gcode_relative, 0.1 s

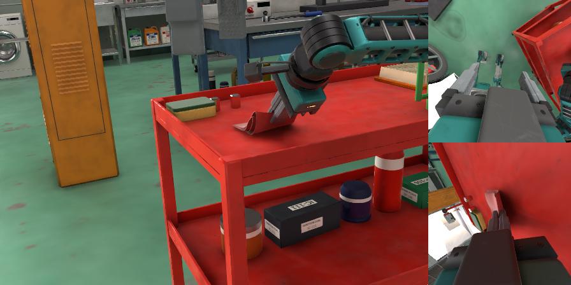R 449 -440 857, 51 -51 -69, -50 48 -72, 5. L 403 -74 1047, 0 0 -100, 0 -100 0, 94. Camera 215 338 1094, 40 -85 -33, -91 -40 -7

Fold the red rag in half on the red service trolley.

T1 G91 G1 X-1.9 Y1.8 Z-4.0 A-0.1 B-0.1 C0.1 S4.3
